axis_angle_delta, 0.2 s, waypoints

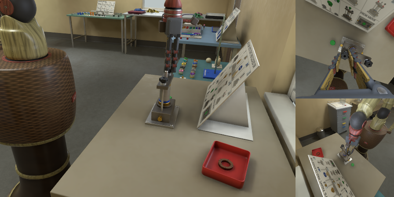R 607 -89 996, 0 0 -100, 12 -99 0, 27. Base. Camera 495 -913 1263, 4 89 -44, 100 -3 3

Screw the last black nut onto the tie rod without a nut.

position: 0.0 0.1 -0.3; rotation: 0.00 0.02 -1.00 3.2; gripper: 3.8
base: 0.1 -0.1 0.0
